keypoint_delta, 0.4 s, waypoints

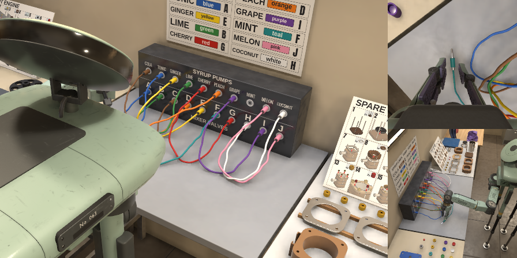R -288 832 1406, -10 98 19, 90 0 44, 28. Base. Camera 923, 2 52 85, 100 -4 0

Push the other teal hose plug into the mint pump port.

R511563490496500495494500501 B500500500
